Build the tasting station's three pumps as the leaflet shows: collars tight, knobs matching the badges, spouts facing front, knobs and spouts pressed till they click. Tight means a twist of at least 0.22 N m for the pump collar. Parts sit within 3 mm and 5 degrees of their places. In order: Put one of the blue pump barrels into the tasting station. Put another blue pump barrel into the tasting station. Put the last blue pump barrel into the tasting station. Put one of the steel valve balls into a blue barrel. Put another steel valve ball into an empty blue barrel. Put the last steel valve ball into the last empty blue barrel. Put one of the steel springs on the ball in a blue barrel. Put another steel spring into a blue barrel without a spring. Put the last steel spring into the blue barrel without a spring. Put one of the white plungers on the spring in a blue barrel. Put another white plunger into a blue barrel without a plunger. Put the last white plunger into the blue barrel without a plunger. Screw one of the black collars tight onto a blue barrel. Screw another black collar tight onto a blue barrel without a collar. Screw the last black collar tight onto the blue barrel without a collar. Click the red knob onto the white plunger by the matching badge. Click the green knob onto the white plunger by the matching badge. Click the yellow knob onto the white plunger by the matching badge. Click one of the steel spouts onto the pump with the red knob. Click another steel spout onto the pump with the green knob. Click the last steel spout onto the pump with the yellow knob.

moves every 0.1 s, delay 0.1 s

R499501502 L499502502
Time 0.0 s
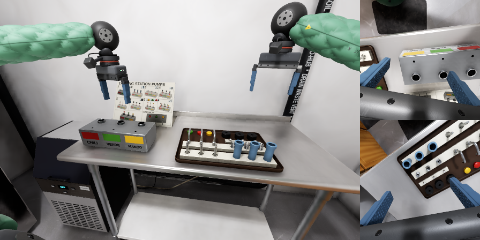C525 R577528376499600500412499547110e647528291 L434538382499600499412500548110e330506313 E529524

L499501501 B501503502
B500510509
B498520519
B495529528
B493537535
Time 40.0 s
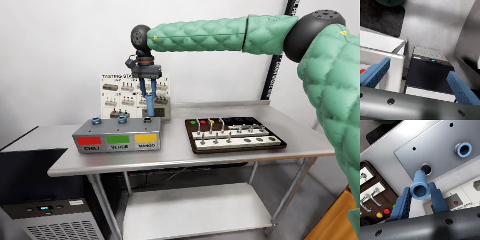C528 R461547394500600499402500521034e581492351 L358537318500600499401500489110e314503201 E494527

R492497500
R496498499
R499499499
hold
hold
hold
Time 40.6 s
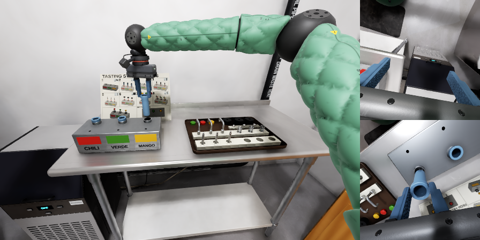C528 R457547395499600499402500521034e576492352 L358536318500600499401500489110e314503201 E494527

hold
R502498499
R503498499
hold
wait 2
R501506498
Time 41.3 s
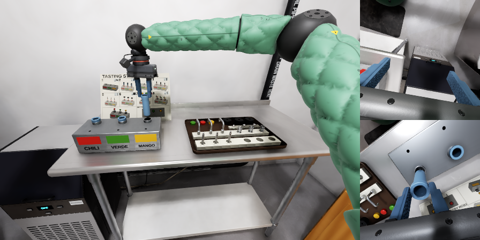C528 R458546395499600499402500521034e577492352 L358536318500600499401500489110e314503201 E494527

R501513498
R502513499
R502510499
R501511498
R501516498
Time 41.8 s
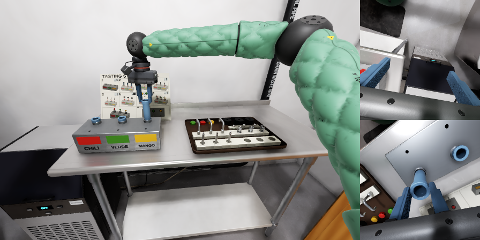C528 R458553394499600499402500521034e577495353 L358536318500600499401500489110e314503201 E494527

R501523499e495511507
R501530500e494514508
R501531500e494517509
R502528499e495516508
R502519499
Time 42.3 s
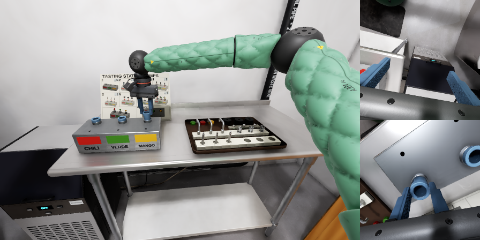C528 R458568394500600499402500521034e577500356 L358536318500600499401500489110e314503201 E494527

R501510499
hold
R501500499
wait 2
R501500499500500500514
R501500499500500500509
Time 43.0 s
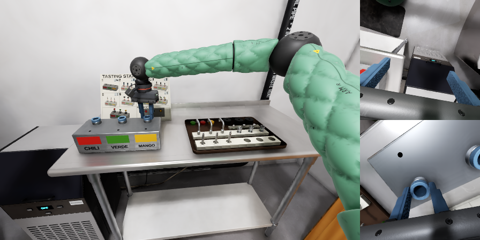C528 R458572395500600499402500521034e577503357 L358536318500600499401500489110e314503201 E494527

hold
hold
R502492498
R502482498
R506478500
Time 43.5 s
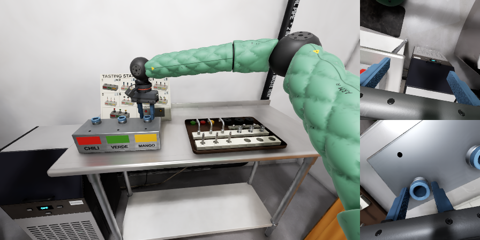C528 R458572394500600499402500521043e578502357 L358536318500600499401500489110e314503201 E494527

R512482501
R518486503
R525488504e514498496
R532489506e520499495
R538490507e525503495
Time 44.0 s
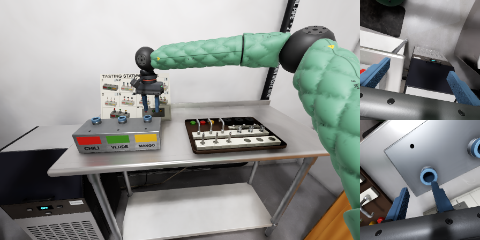C528 R465563396499600499402500521043e584499354 L358536318500600499401500489110e314503201 E494527

R544492509e529505494
R549495510e534507492
R553497510e536509491
R554499510500500500500e536510490
R553500510e534510489
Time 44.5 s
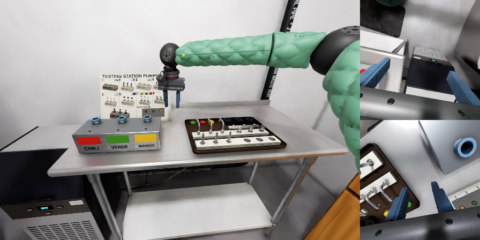C528 R489560402499600499402499521043e604501348 L358536318500600499401500489110e314503201 E494527

R552502511e532511489
R552503511e530512489
R551504510e529513489
R552506510e529514488
R552508510e527514488
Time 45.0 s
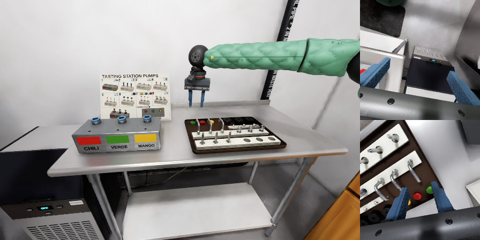C528 R518562408499600499402499521043e624506340 L358536318500600499401500489110e313504201 E494527

R551510510e525514488
R551511510e524515488
R549513510e522516489
R547515509e520516490
R543517509e517515491
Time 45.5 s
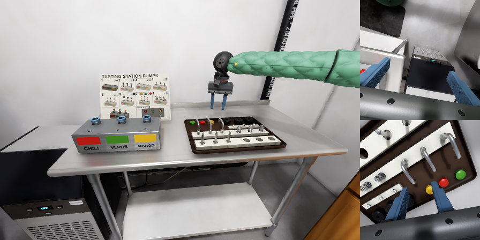C528 R546569414499600499402499521043e641514331 L358536318500600499401500489110e313504201 E494527

R539518508e514515493
R534519506e511514495
R528520504
R522522503
R517523502
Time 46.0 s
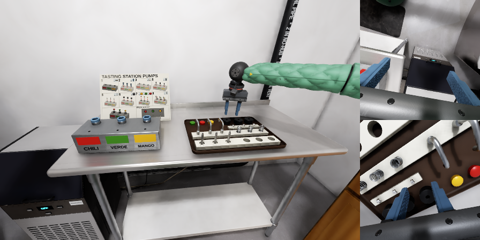C528 R566581419499600499402499521043e651523325 L357536318500600499401500489110e313504201 E494527

R511521501
R506517500
R503511499
R502504499
hold
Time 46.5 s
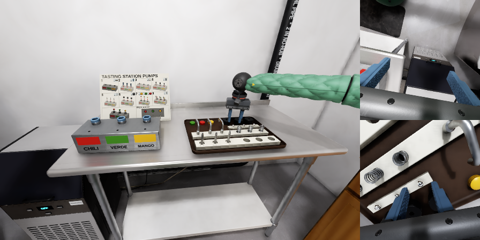C528 R570591420499600499402500521043e652527325 L357536318500600499401500489110e312504201 E494527

hold
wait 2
R500499499
hold
R500499499
hold
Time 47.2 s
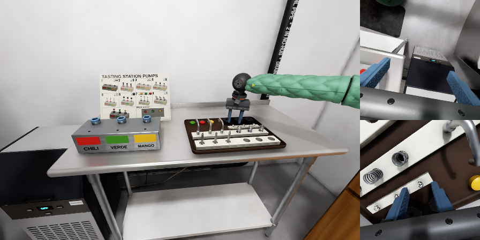C528 R570591420499600499402500521043e653527325 L357536318500600499401500489110e313504201 E494527

hold
hold
R501499499500500500485
hold
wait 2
R501501499
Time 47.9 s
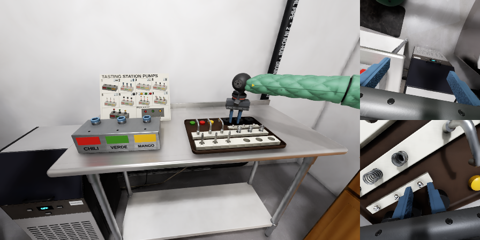C528 R570591420499600499402500521028e652527325 L357536318500600499401500489110e313504201 E494527

R501506500e495499505
R501510500e496502505
R500510499e497505505
R501509499e497505505
R501506499
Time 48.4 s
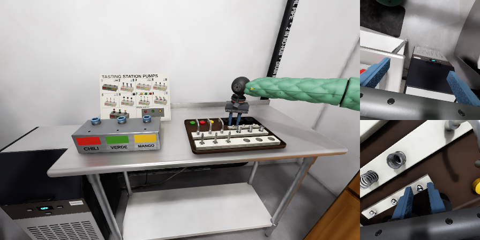C528 R570596420499600499402500521028e652528325 L357537318500600499401500489110e313504201 E494527

R501503499
hold
hold
R501499499500500500472
hold
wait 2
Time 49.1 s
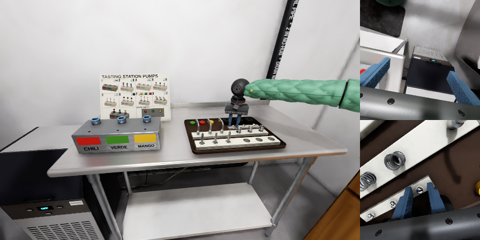C528 R570597420500600499402500521020e652529326 L358537318500600499401500489110e313504201 E494527

hold
hold
R501496499
R500485499
R498474499
R493468497
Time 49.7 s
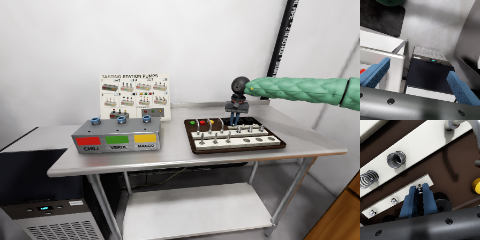C528 R570592420499600499402500521012e652527325 L357537318500600499401500489110e312504201 E494527

R487467496e490486505
R481467495e486484508
R473467494e483484511
R466468493e479484514
R461470493e476484516
